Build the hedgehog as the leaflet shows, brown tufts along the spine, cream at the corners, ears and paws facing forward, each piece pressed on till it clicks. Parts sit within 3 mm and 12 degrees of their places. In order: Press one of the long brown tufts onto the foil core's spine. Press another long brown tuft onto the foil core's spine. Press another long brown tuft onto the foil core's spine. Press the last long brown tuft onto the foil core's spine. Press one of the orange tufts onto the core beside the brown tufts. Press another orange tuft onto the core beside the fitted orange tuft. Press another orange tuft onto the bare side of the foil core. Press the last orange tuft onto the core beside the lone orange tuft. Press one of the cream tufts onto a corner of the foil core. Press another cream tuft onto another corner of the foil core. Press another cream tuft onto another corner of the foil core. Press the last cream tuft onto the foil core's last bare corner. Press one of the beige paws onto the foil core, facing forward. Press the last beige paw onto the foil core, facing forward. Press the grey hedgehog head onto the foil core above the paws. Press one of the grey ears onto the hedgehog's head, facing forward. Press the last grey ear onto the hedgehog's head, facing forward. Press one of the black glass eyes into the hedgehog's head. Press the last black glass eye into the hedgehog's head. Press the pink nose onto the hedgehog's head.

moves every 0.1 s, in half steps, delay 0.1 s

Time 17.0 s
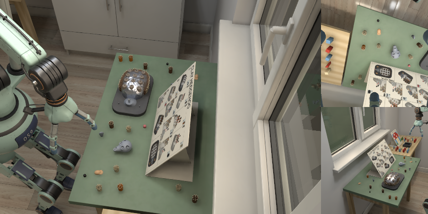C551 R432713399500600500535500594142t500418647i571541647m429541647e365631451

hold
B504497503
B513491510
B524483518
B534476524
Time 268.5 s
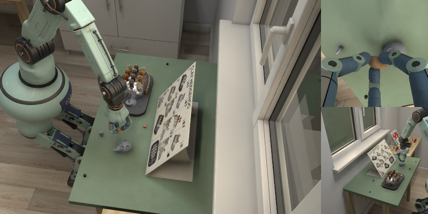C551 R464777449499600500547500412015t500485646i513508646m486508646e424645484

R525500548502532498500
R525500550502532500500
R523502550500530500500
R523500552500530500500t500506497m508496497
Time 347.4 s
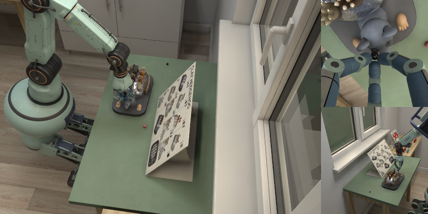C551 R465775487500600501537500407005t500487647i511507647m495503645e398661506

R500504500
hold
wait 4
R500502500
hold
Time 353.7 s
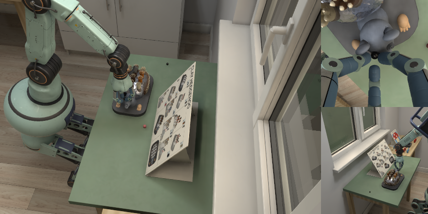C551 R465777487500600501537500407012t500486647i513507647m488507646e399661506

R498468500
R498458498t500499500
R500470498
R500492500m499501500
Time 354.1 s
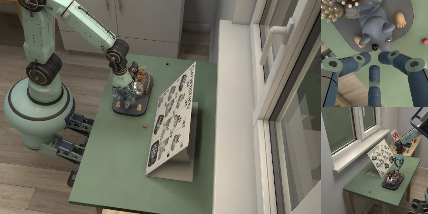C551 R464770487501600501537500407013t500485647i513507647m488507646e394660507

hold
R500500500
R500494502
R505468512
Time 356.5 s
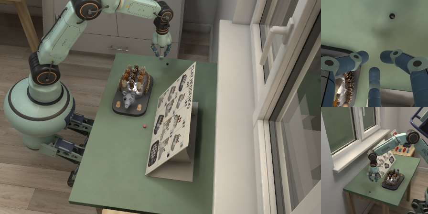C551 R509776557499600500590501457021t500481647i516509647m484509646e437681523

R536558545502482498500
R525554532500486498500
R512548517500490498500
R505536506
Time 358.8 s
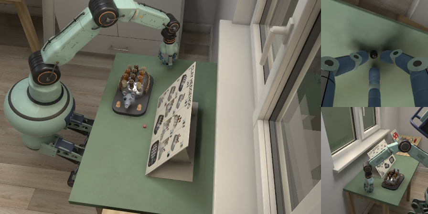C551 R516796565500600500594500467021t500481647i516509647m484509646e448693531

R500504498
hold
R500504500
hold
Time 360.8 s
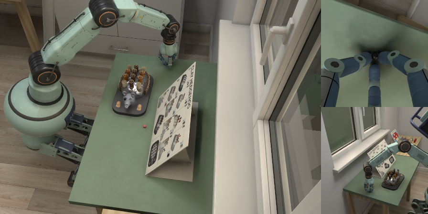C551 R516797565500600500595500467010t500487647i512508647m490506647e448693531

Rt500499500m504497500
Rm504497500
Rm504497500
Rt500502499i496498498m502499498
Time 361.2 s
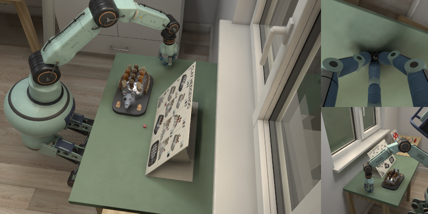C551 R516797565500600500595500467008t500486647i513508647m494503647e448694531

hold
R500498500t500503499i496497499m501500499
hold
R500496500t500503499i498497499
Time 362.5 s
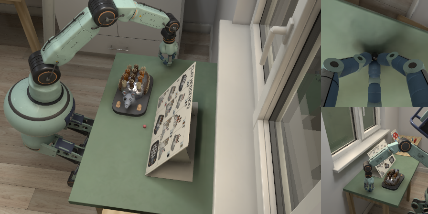C551 R516795565500600500595500467004t500487647i510507647m496502645e447693530

R498474496i499496499
R495462492
R489450487
R482444478
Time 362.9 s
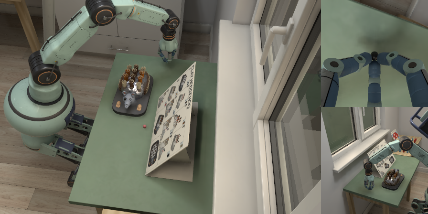C551 R515787563501600500595500467005t500487647i511507647m496502645e444688528

R473446470
R469452465
R468456461
R468458459
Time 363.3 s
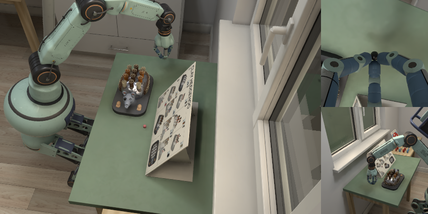C551 R509776556501600500595499467005t500487647i511507647m496502645e435679522

R468460461
R468460461
R468460457
R467462453
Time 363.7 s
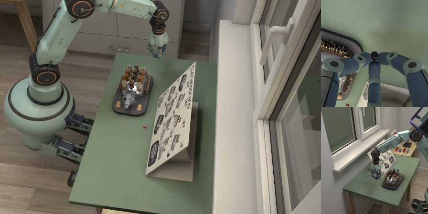C551 R501767546501600500595499467005t500487647i511507647m496502645e426672516

R465468449500498502500
R465476447
R464486443
R464492441
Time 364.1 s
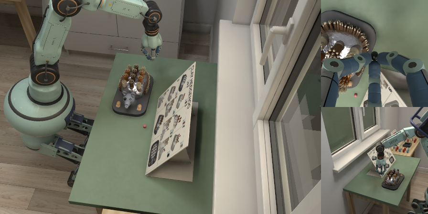C551 R494761535500600501595500468005t500487647i511507647m496502645e416667511

R464494443
R466496443
R466498443
R466498441
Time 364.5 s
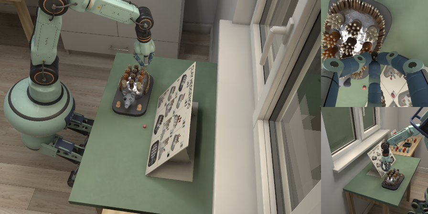C551 R486761522500600501595500468005t500487647i511506647m496502645e407663507

R470498443
R472498442
R474500440
R474500438
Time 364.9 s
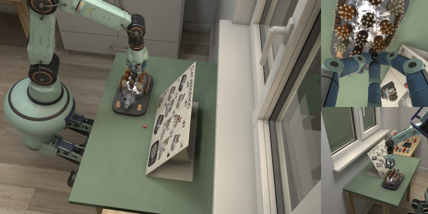C551 R480760509500600501595500468005t500487647i511506647m496502645e400662506

R480502436
R484506435
R486512435
R488518437498498500500
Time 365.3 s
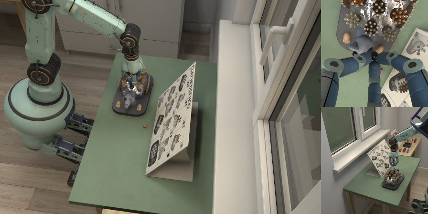C551 R475762494500600501595500468005t500487647i511506647m496502645e398661506

R489530447
R490544461
R494546480
R497540492
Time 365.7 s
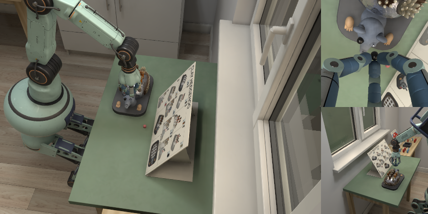C551 R473770486500600501595500469004t500487647i511506647m496502645e402662505

R500526498
R500516500
hold
hold
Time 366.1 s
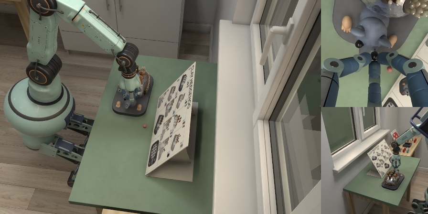C551 R473774485500600500595500469004t500487647i511506647m496502645e404663504

hold
R500502502t500502499i497497498
R500506502
R500508502
R498508502
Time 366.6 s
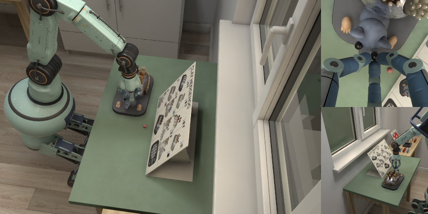C551 R473775486500600500595500469004t500487647i511506647m496502645e405663504

R498508502
hold
R500502500
hold
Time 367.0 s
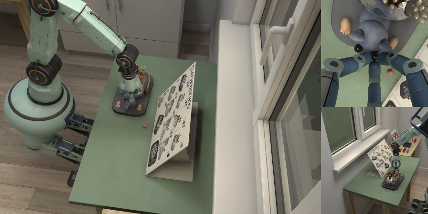C551 R473776486500600500595500469004t500487647i511506647m496502645e405663504

hold
R500502500
R502502498
hold
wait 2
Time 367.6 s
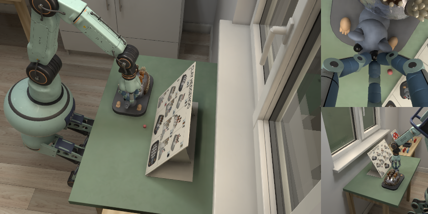C551 R473777486500600500595500469004t500487647i511506647m496502645e406663504

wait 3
R500502500
hold
R500502500
R500504500
hold
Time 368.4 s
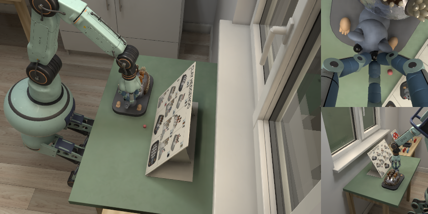C551 R473777486500600500595500469004t500487647i511506647m496502645e406663504

R500502500
R500500500
hold
hold
hold
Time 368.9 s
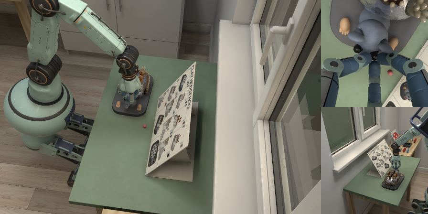C551 R473777486500600500595500469004t500487646i511506647m496502645e406663504

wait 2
Rt500504498i496496497m503498498
R502502500i495496497
hold
R500502500
Rt500503499i497496498m501500500
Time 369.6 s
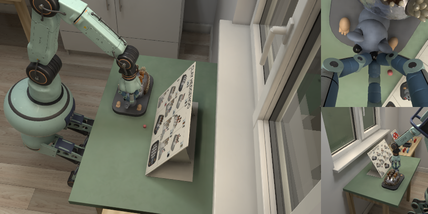C551 R473777486500600500595500469003t500487646i510506646m497501644e406663504

R502504500i496496498m501499499
Rt500504499m502499499
R500500500
hold
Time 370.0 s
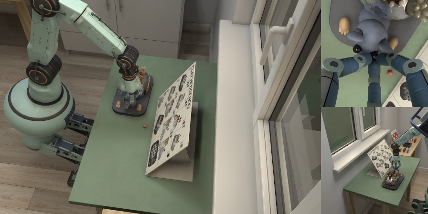C551 R473777486500600500595500469002t500487646i510506646m497501644e406663504

hold
hold
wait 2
Rt500503499i497496498
Rt500501499i499498499m501500499
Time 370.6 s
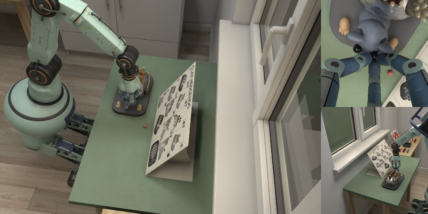C551 R473777486500600500595500469002t500488647i510506646m497501644e406663504

Rt500499500i501500500m499500500
Rt500497500i502501500m497501500
Rt500497500i502501500m497502500
hold
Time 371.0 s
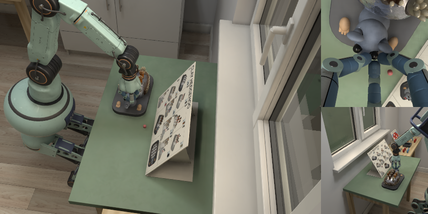C551 R474777486500600500595500469006t500486646i512507647m496502644e406663504

hold
Rt500498501
hold
R500496500
R500490500t500497501i499500500
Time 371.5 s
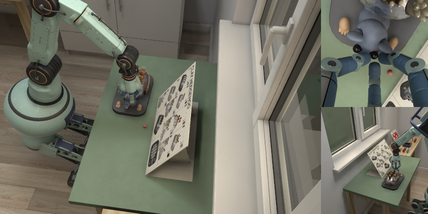C551 R474777486500600500595500469009t500484647i513508647m494503644e406663504

R500488500t500501500m495502501
R498488500i500499500m494503502
R500488500i501500500m494503502
R500490500
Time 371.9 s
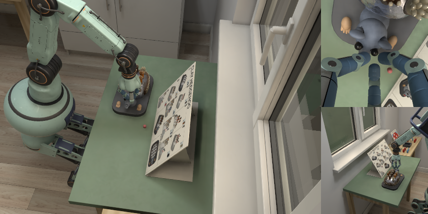C551 R473774486500600500595500469012t500485647i513507647m489506646e404663504

hold
Rm499501500
hold
Rm499501500
Rt500504500i497498500m502499500
R502500504500506500500t500505500i496498500m503498500
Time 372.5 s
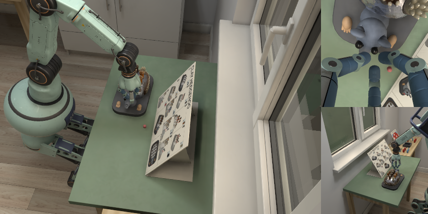C551 R473774486500600500595500469013t500486647i513507647m488507646e404663505

R505500506500514500500t500505500i495497500m504498500
R507500505500518500500t500505500i495497500m504498500
R507500505500518500500t500505500i495497500m504498500
R504500504500512500500t500505500i495497500m504498500
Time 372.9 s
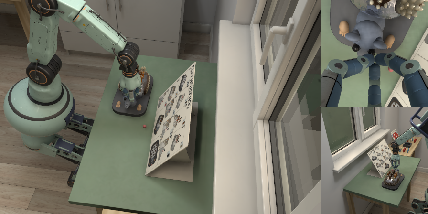C551 R475774487500600500591500458001t500492647i507504647m492505647e405663504

Rm504497500
Rt500503498i496497497m503498498
Rt500508496i490494494m508495495
Rt500512494i486491491m513492492
Rt500514493i483490489m515491490
hold
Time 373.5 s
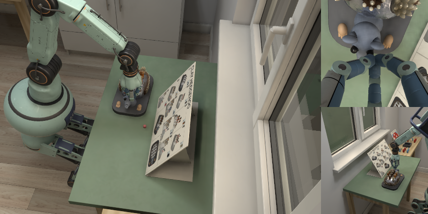C551 R475774487500600500590500456000t500494647i506504647m494504647e405663504

R500502500m514491491
R500504500
R500506500
hold
R500504502
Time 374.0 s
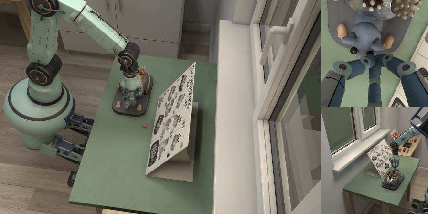C551 R475775487500600500590500456000t500494647i506504647m494504647e405663504

hold
R500504500
hold
R500506500
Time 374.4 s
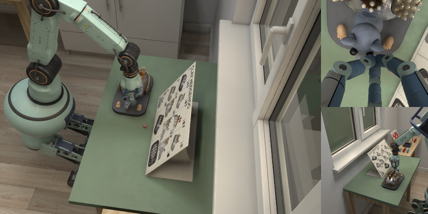C551 R475775487500600500590500456000t500495647i505504647m494504647e406663504

R500506500
hold
R498506500
R498508500
R500500500
hold
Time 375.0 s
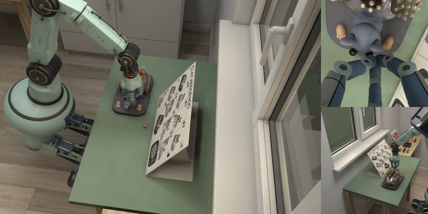C551 R475775487500600500590500456000t500495647i505505648m494505647e406663504

hold
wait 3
R500496498
R500490498500498500500
R503480494
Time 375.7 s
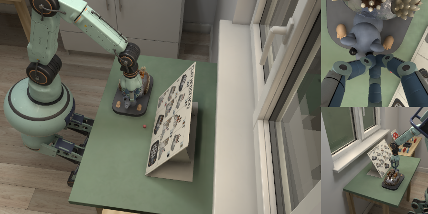C551 R475775487500600500590500456000t500495647i505504648m494504647e405663504

R505476489500498500500
R501486492
hold
R500500500
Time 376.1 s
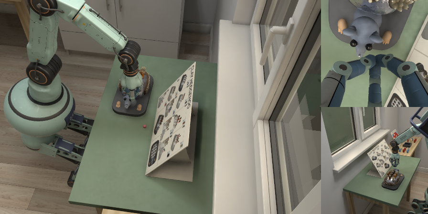C551 R475771485500600500590500457000t500495647i505504648m494504647e404663504

hold
R504500498
R512502481500498500500
R522506462t500512493
R529512451500498500500t500507495i489492492m510493493
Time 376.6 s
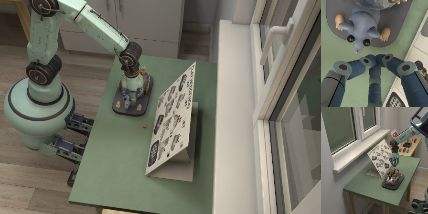C551 R478772481500600500591500458000t500495647i506504648m494504647e407664503

R531516449500496500500t500500498i497497497m503498498
R529518451t500491500i507503499m494503500
R530520453498496498500t500495500i504502499m496502500
R526528459t500491500i508505500m492504500
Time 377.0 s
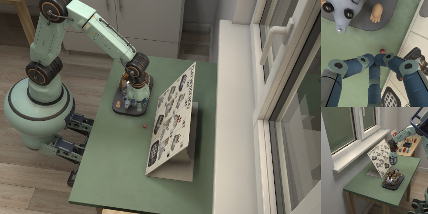C551 R485776470500600500592500461006t500488647i509505646m491506646e417668499

R521538466500498500500t500495500i505503500m495503500
R516548474500496500500t500493500i506504500m494504500
R512552481i505503500m495503500
R507546487
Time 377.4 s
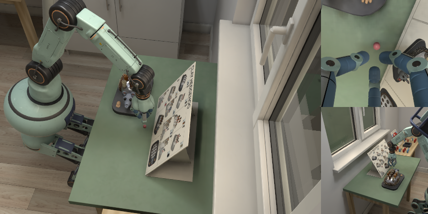C551 R489786464500600500593501463022t500481647i516509646m484509646e425672494

R505536489500498500500
R503524494500496500500
R502514496
R500506500
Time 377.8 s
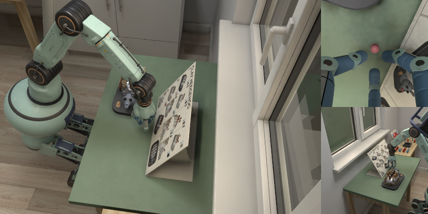C551 R489791462499600501593501465025t500480647i518511646m482510646e428675492

R500502500
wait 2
R500502500
R502504500
R502508500
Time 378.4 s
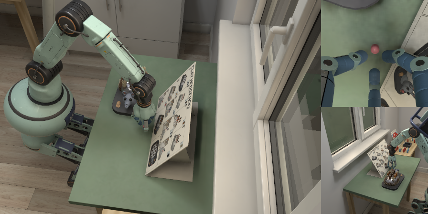C551 R489792462500600500593501464025t500480647i518511646m482510646e429675492

R500510500
R498512500
R500512500
R500510500
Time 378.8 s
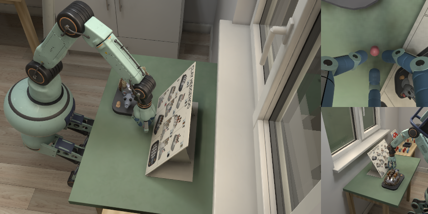C551 R489794462500600500593501464025t500480647i518511646m482510646e430676492

R500510500
R500510502
hold
R502504500
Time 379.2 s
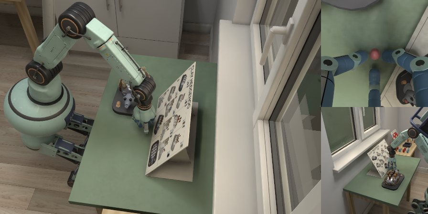C551 R490796463500600500593501464025t500480647i518511646m482510646e431677491

hold
R500504500
hold
R500502500
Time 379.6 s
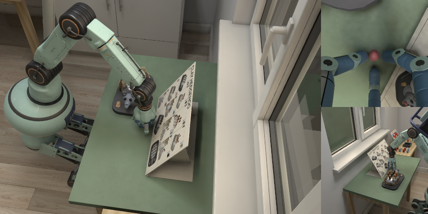C551 R490797462500600500593501464025t500480647i518511646m482510646e431677491

R500502500
R500504500
R500500500
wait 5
Rt500505500i496498500m504498500
hold
Rt500505500i496498500m504498500
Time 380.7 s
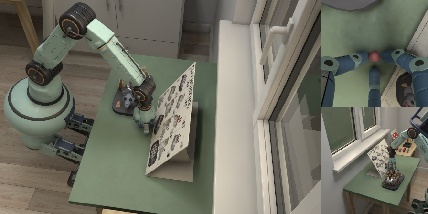C551 R490797463500600500593501464019t500483647i516509646m484509646e431677491

Rt500505500i496497500m504498500
Rt500501500i500499500m504498500
Rt500499499m504497500
Rt500499499m504497500
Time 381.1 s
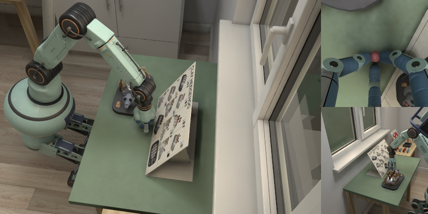C551 R490797462500600500593501464015t500484647i515509647m489507647e431677491

Rm504497500
Rm504498500
Rm504498500
hold
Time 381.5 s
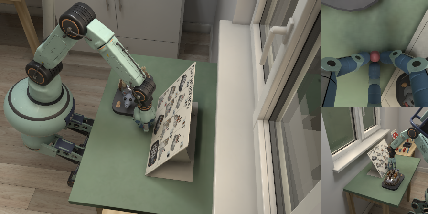C551 R490797462500600500593500464012t500484647i515509647m493504647e431677491

Rt500503499i496497498m502499498
hold
Rt500503499m502499498
R500498500
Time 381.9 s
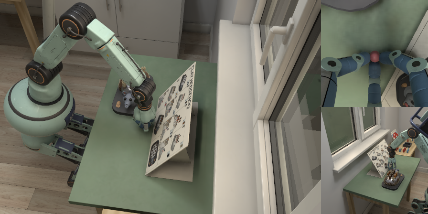C551 R490797463500600500593501464009t500485646i514508646m495503645e431677491

R500496500m501499500
R500496500
R500496500
R500496500
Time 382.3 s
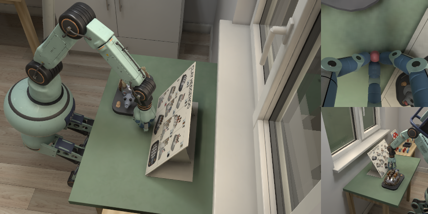C551 R490796463500600500593500464009t500485646i514508646m495503646e431677491

R500494500
R500492500
R500492500
hold
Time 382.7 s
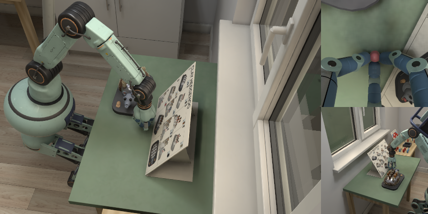C551 R490795463500600500593500464009t500485646i514508646m495503646e430676492

R500500500
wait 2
R500496500
R498488500
R498478500
